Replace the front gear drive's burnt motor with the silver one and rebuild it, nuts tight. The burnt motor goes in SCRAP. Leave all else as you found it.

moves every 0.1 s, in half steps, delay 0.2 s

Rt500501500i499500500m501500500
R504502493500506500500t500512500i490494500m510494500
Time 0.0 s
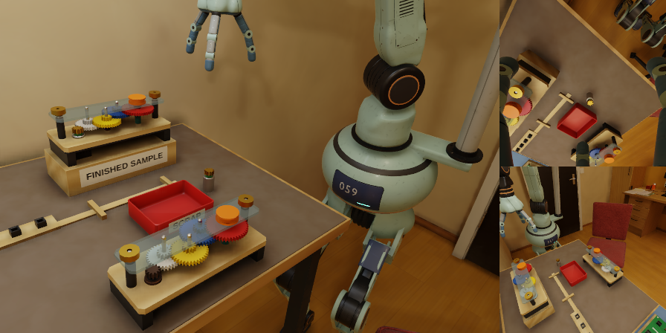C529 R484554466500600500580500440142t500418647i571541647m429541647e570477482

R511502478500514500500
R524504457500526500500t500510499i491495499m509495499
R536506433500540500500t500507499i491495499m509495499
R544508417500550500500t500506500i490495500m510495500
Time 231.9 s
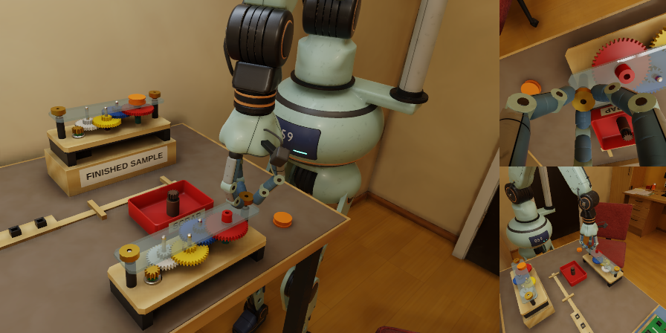C529 R505589384502600500402502521019t500482646i517509646m486508646e523460438

R498500499502616501500
R500500500502616501500
R500500500502616501500
R498500499502606501500
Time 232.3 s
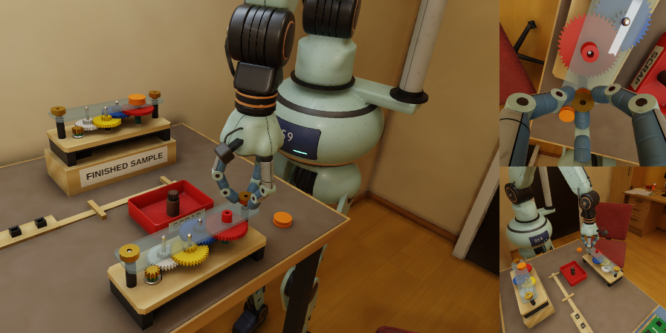C529 R505590384501600500453501588019t500482646i516510646m485508646e523460438

R500500500502566501500
R499500502500524500500i487490493m513497495
hold
hold
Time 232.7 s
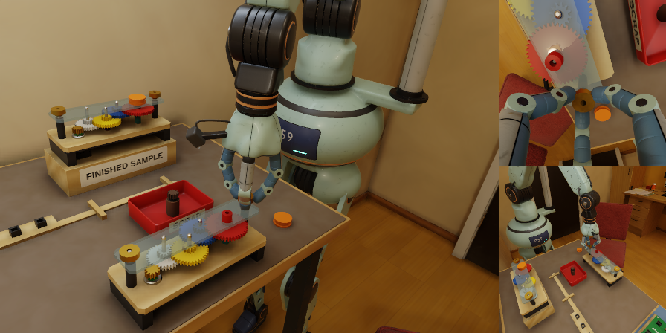C529 R505590384501600500514500599019t500483646i515510646m485508646e523460437

Rt500507497i490493495m510497496
Rt500502499i496498498m503499499
Rt500499500i501501500m499500500
R497500503500494500500t500497500i503502500m497502500
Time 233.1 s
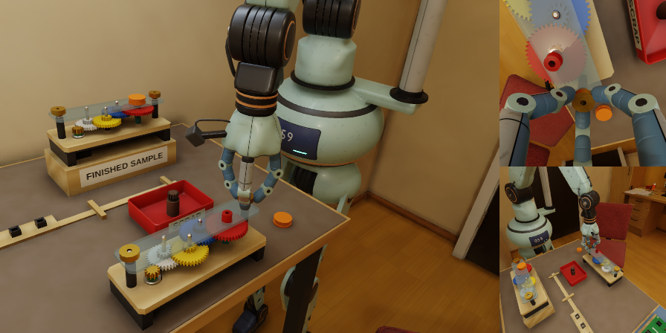C529 R505589384501600500514500599020t500482646i516510646m485508647e523460438

R497500503500470500500t500497500
R499500502500444500500i501501500
R500500500500416500500
R501500498500394500500
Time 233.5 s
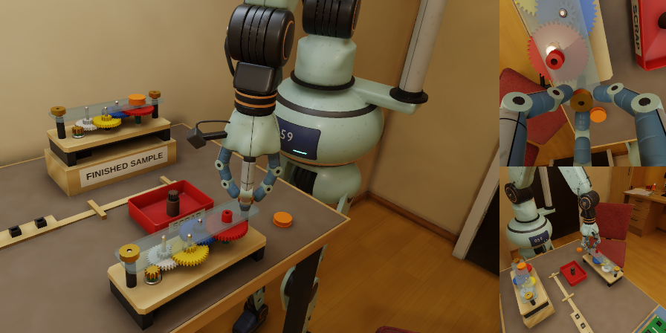C529 R505589384501600500499500600027t500479646i518512646m482510647e523460438

R500500500500386500500
R500500500498386499500m498501500
R500498500498384499500t500499500i501500500
R500498500498384499500i502500500m498501500
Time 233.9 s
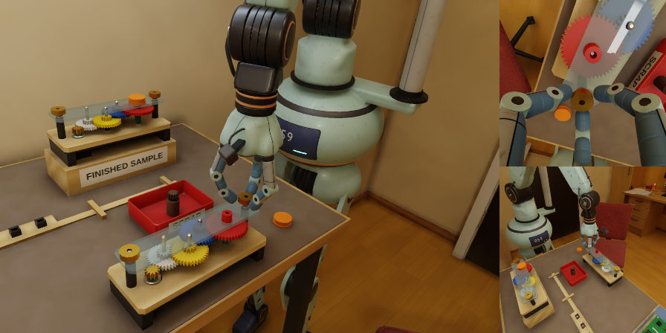C529 R505590384501600500429500571027t500478646i518512646m482510647e523460437

R500500500498384499500
R500500500500384500500i501500501
R500500500500386500500
R500500500498384499500
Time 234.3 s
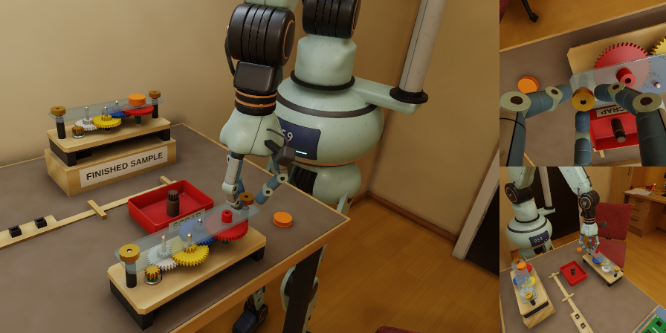C529 R505589384501600500400501491030t500477646i520512646m480511647e523460438

R500500500498384499500
R500498500500386500500
R500498500500384500500
R500500500498382499500
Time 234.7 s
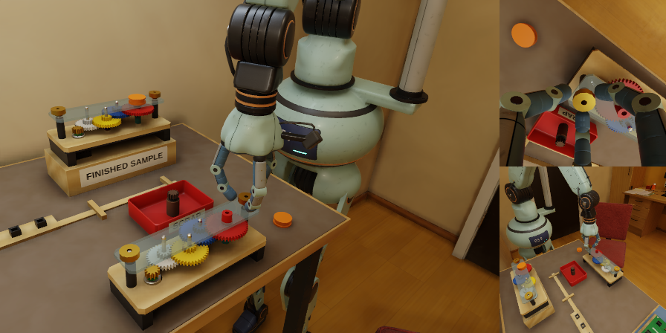C529 R505589384501600500442500419030t500477646i520512647m480511647e523460438

R500500500498384499500
R500500500500384500500
R500500500500386500500
R500500500500386500500
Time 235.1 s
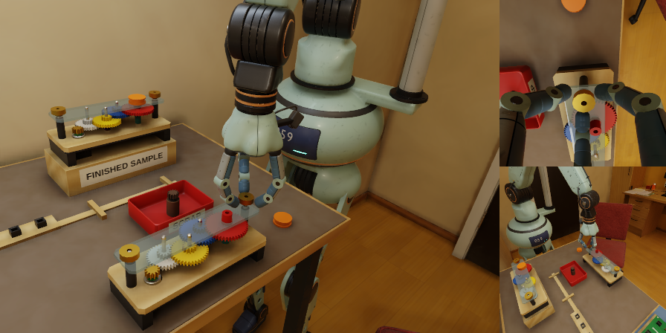C529 R505589384501600500526499403030t500477646i520512647m480511647e523460438

R500500500498386499500
R500498500498384499500
R500498500500386500500
R500500500499384502500
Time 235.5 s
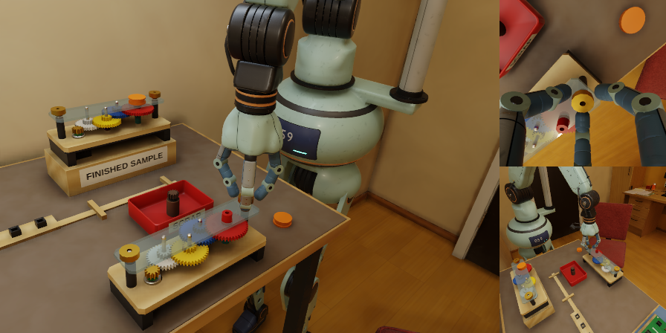C529 R505589384501600500590499456030t500477646i520512647m480511647e523460438

R500500500498384499500
R500500500498382499500
R500500500500386500500
R500500500500392500500
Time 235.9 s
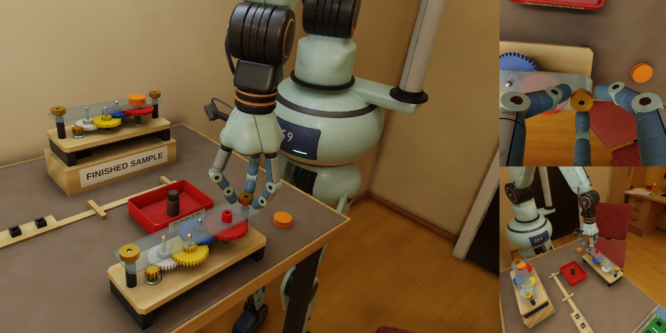C529 R505589384501600500591499541030t500477646i520512647m480511647e523460438

R500500500500434500500
R500500500500476500500
hold
hold
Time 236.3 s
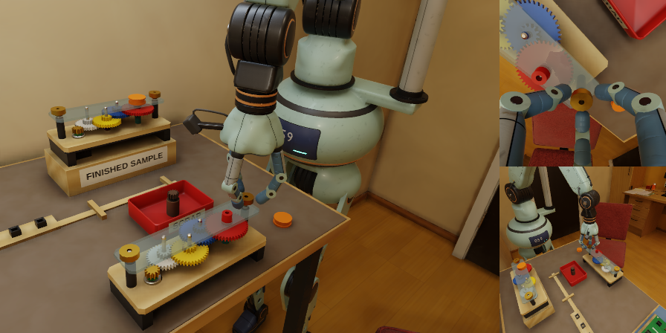C529 R505589384501600500550499586030t500477646i520512647m480511647e523460438

Rt500504501i495497500m505498500
hold
Rt500504500i495496500m505497500
R501500498500506500500t500500499i495496500m505497500
R501500498500528500500t500504498i497498498m503498498
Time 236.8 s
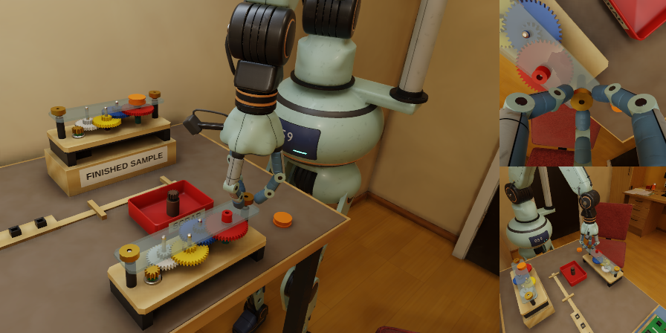C529 R505589384501600500550499587023t500480647i516510647m483510647e524460438

R500500500500554500500t500508497i491495495m508495496
R498500499500582500500t500512496i486493492m511492493
R498500499500604500500t500512495i484493491m513491492
R500500500502614501500m513490492
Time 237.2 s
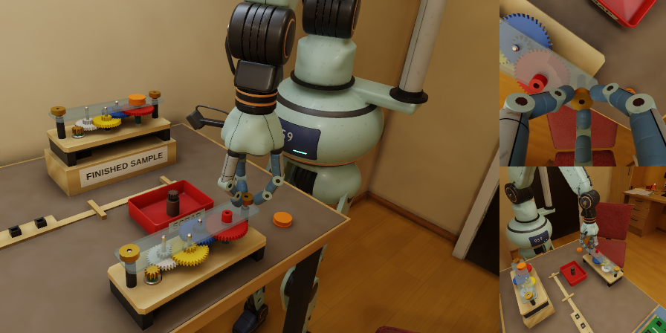C529 R505589384501600500573499569021t500481646i516508647m485510647e523460438

R500500500502616501500
R501500498502618501500i485493492
R500498500500616500500
R498500499500614500500
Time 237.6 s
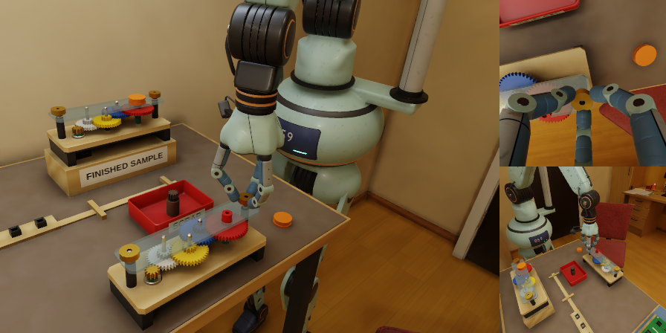C529 R505589384501600500600499491019t500482646i515509647m485510646e523460438

R498500499502618501500
R498498499502618501500
R500500500500616500500
R499500502500614500500
